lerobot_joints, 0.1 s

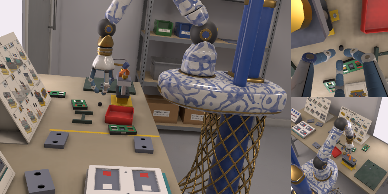R joints 12 35 12 119 -15 28 -31, 453 -12 54, -2 0 -100, 74 67 -1, 23, tips 0 -19 146, 17 10 147, -17 10 147. Torso joints 577. Base. Camera 570 1261 426, -22 -93 -29, -97 20 12
{"j1.pos": 11.9, "j2.pos": 35.3, "j3.pos": 11.9, "j4.pos": 119.3, "j5.pos": -14.8, "j6.pos": 27.6, "j7.pos": -30.9, "grip.pos": 16, "thumb_x.pos": 0.0, "thumb_y.pos": -19.5, "thumb_z.pos": 146.5, "index_x.pos": 17.2, "index_y.pos": 9.9, "index_z.pos": 146.9, "middle_x.pos": -17.0, "middle_y.pos": 10.3, "middle_z.pos": 146.7, "t1.pos": 576.7, "forward.pos": 0.0, "left.pos": 0.0, "turn_left.pos": 0.0}

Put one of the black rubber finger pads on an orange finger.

{"j1.pos": 10.0, "j2.pos": 38.2, "j3.pos": 10.4, "j4.pos": 118.9, "j5.pos": -15.8, "j6.pos": 24.3, "j7.pos": -29.3, "grip.pos": 17, "thumb_x.pos": 0.0, "thumb_y.pos": -19.2, "thumb_z.pos": 146.5, "index_x.pos": 17.5, "index_y.pos": 10.0, "index_z.pos": 147.0, "middle_x.pos": -16.9, "middle_y.pos": 10.3, "middle_z.pos": 146.8, "t1.pos": 576.8, "forward.pos": 0.0, "left.pos": 0.0, "turn_left.pos": 0.0}
